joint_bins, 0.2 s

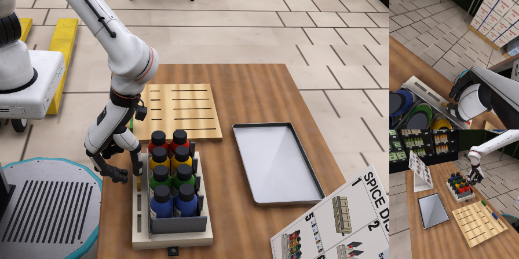R joints 38 25 98 -36 76 119, 476 -384 919, 39 -1 -92, -91 -17 -39, 15, tips 23 48 177, 30 84 178, 6 85 178, -14 57 94, -30 55 85. Torso joints 505. Base. Camera 586 -1061 1644, 4 76 -65, 100 -1 6

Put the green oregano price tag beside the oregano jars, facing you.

128 125 132 128 127 129 28 128 128 128 128 128 128 128 128 128 128 128 128 128 128 128 128 128 128 128
